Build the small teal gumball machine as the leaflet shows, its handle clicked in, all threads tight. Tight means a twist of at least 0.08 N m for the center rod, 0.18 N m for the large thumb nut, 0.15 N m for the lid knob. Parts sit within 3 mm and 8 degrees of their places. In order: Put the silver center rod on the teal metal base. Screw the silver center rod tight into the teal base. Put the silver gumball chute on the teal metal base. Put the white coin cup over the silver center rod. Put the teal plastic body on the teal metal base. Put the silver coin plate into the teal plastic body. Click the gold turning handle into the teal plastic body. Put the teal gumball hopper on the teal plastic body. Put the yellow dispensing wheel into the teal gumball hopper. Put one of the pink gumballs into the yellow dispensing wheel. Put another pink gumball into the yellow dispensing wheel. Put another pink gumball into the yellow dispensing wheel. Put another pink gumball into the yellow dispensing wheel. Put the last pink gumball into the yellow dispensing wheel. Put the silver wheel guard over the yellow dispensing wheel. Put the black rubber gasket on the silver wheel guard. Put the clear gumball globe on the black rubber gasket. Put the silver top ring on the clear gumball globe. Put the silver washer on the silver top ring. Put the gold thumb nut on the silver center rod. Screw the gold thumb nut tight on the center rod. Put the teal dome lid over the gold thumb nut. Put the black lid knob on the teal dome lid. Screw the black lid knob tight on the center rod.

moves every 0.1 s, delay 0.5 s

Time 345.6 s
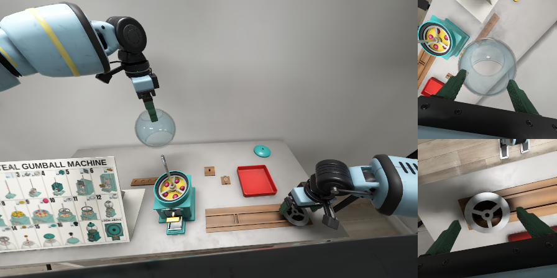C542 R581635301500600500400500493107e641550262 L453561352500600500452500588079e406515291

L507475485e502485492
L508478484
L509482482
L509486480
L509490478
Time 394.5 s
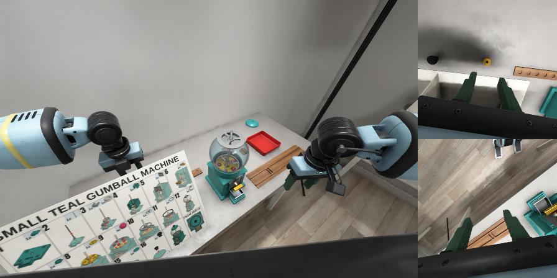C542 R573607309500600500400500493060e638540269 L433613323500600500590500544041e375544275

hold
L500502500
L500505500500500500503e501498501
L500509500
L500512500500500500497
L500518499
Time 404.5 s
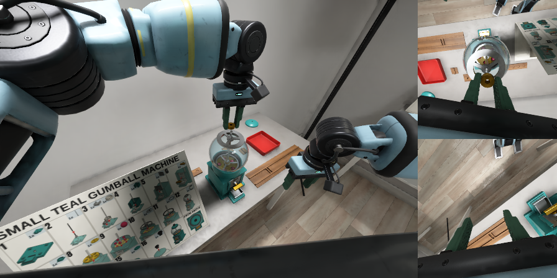C542 R573607310500600500400500493060e637540270 L518566337500600500402500479025e455510294

L501500500500453500500
L500499500501450500500
L499499501501450500500
L500499500500450500500e500500500
L500500500500450500500
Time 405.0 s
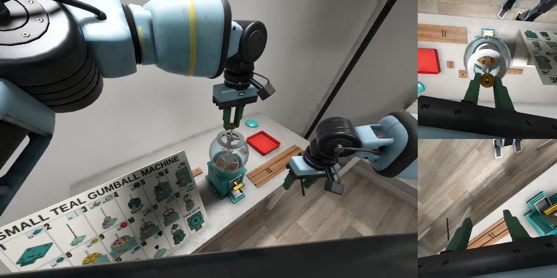C542 R573607309500600500400500493060e638540269 L519566337500600500415499447025e456508293

L500501500500457500500
L500499500500468500500e498501501
L500500500500482500500
L500500500500494500500
hold
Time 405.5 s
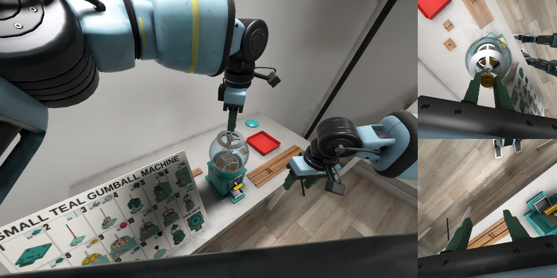C542 R573607309500600500400500493060e638540269 L519566337500600500494500400025e457506291

L500500500500500500500
hold
hold
L500501500
hold
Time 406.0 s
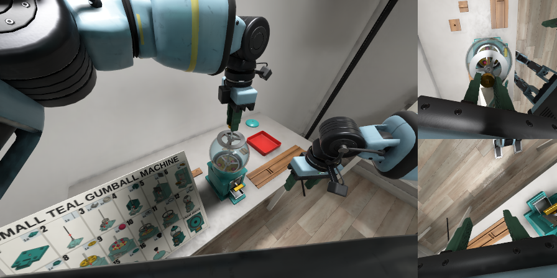C542 R573606308500600500400500493060e638540268 L519565336500600500524500403025e456506291

L500502499
L500503499
L500504499
L500504499
L500503499
L500503500
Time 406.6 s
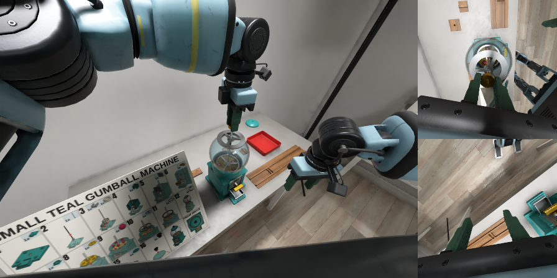C542 R573606308500600500400500493060e638540268 L519565336500600500524500403025e456506291

L500502500
L500502500
hold
L500500500
hold
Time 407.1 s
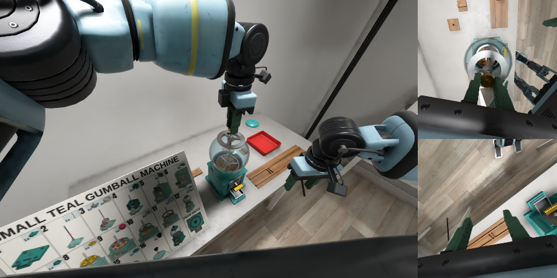C542 R573606308500600500400500493060e638540268 L519567335500600500524500403025e456507291

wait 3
L500501499
hold
L500501500
L500502500
hold
L500502500
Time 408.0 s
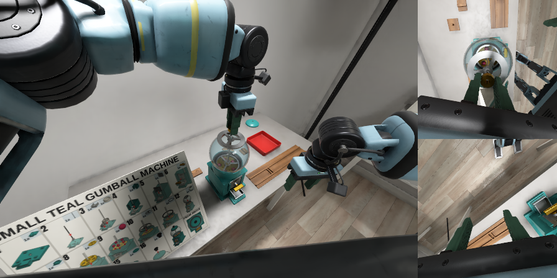C542 R573606308500600500400500493060e638540268 L519568335500600500524500403025e456507292

hold
hold
hold
hold
hold
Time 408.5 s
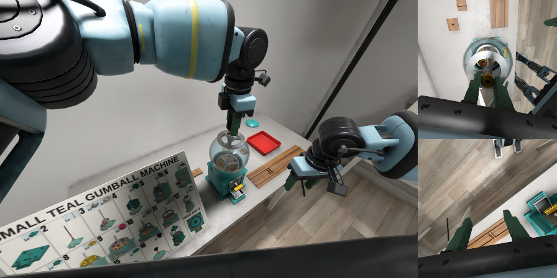C542 R573606308500600500400500493060e638540268 L519569335500600500524500403025e456507292

L500501500
L500502500
L500502500
L501502500
hold
L500501500
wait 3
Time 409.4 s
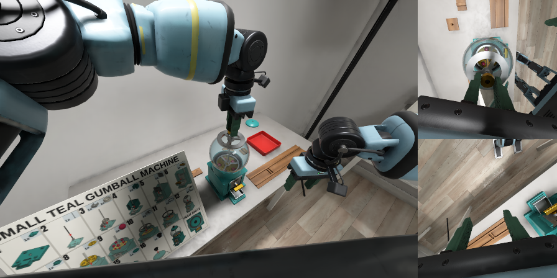C542 R573606308500600500400500493060e638540268 L519570335500600500524500403025e456507292

L500501500
hold
L500502500
L500502499
L500502499
L500502500
L500503500
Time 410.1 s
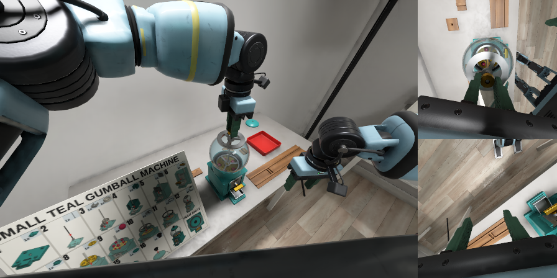C542 R573606308500600500400500493060e638540268 L519570335500600500524500403025e456508292

L500503500
L500503500
L500503500
L500502500
L500502500
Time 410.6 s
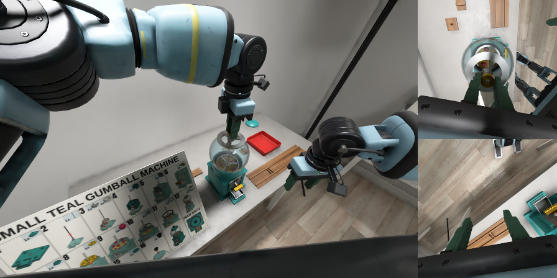C542 R573606308500600500400500493060e638540268 L519572335500600500524500403025e455508292

hold
L500501500
hold
hold
hold
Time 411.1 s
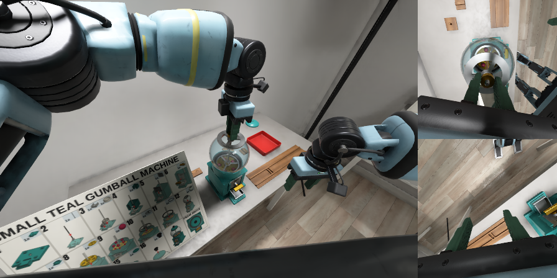C542 R573606308500600500400500493060e638540268 L519573335500600500524500403025e455509293

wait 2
L500501500
hold
L500502500
hold
L500502500
hold
L499503500
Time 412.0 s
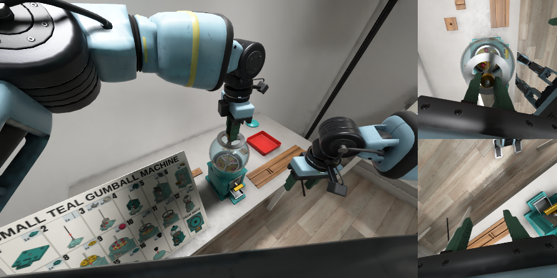C542 R573606308500600500400500493060e638540268 L519574335500600500524500403025e455509293

hold
hold
L500504500
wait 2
L499504500500509500500
L499504500500520500500
L500504500500532500500
L500504500500540500500e498508504
L499504500499544500500
L500503500499545501500
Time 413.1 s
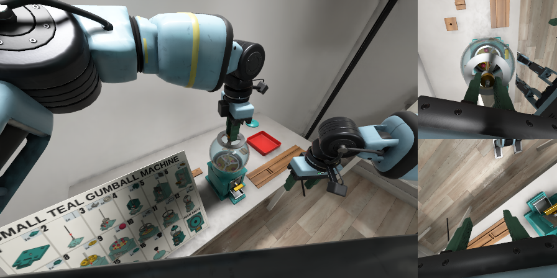C542 R573606308500600500400500493060e638540269 L519574335500600500519500402025e455510293

L500503500500546501500e498509505
L500503500500545500500
L500503500499545500500
L500503500500545500500e499507503
L500503500500545500500
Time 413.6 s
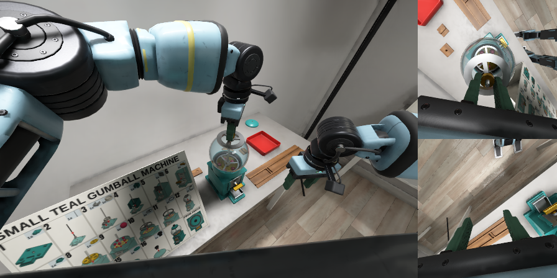C542 R573607309500600500400500493060e638540270 L519575336500600500449500414025e453515297

L500503500500545500500
L500503500499546500500e499507503
L500503500500545501500
L500503500500545501500
L500503500500545500500
